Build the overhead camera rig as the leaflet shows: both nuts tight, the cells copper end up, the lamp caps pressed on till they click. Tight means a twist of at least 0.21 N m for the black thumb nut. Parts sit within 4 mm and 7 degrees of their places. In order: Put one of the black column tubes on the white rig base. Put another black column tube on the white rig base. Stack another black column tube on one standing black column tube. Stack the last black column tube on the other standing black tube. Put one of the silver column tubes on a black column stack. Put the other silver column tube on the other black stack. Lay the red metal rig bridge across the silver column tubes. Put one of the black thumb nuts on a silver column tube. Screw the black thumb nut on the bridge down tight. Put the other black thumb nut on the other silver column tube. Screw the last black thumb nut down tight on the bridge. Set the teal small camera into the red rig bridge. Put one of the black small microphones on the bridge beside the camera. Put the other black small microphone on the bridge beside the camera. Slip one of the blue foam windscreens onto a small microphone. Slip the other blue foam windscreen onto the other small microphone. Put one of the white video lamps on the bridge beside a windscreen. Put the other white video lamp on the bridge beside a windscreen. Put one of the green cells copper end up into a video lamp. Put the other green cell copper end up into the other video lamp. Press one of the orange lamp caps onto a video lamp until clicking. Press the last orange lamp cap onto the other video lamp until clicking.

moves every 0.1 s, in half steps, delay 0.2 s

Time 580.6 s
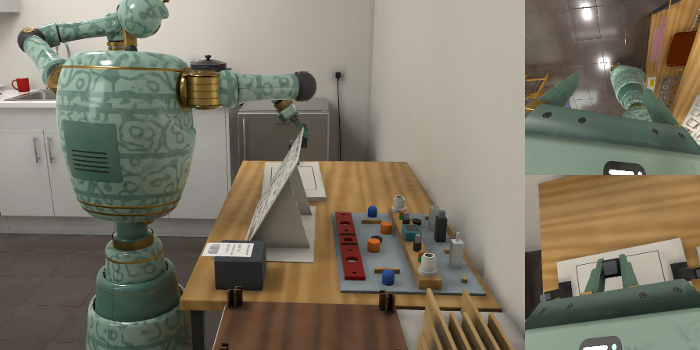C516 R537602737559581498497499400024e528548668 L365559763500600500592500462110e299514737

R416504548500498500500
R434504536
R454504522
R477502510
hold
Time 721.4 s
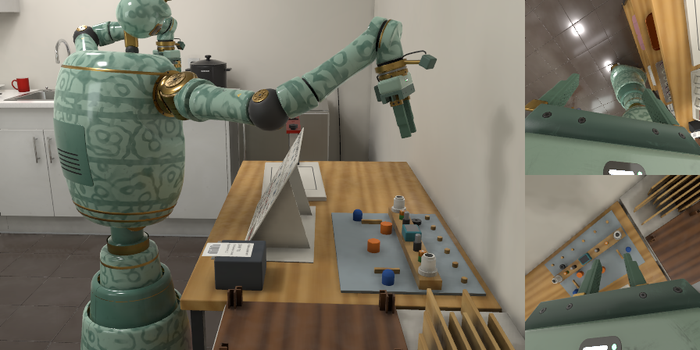C516 R578561542527595485453500412039e501545546 L411559757500600500571500430110e340514758

B506504534
B508505549
B510506560
B511507565
B510507563
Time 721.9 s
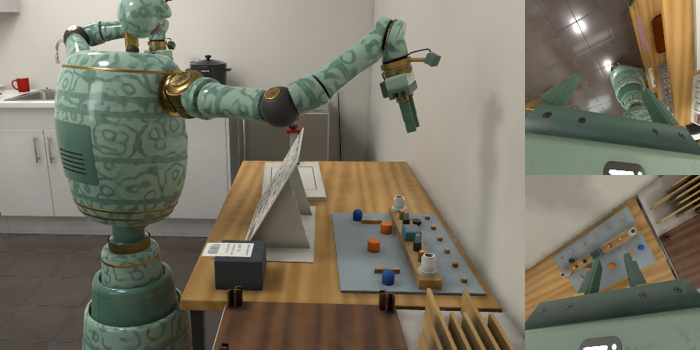C516 R588561567528595489463500407039e513545566 L398559761500600500578500438110e324514753

B509506556
B507505544
B505503527
hold
hold
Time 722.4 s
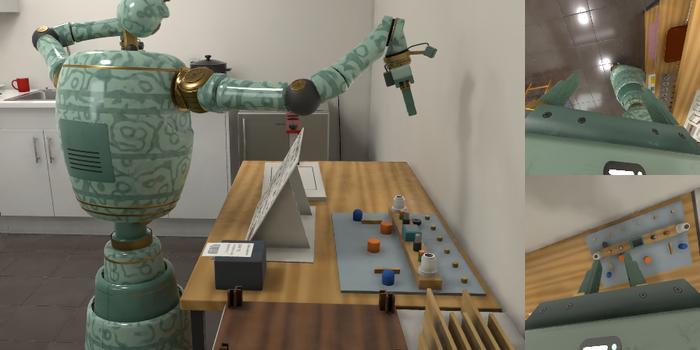C516 R598560610530595494481500402039e523545591 L375559765500600500589500454110e307514745

hold
hold
hold
hold
hold
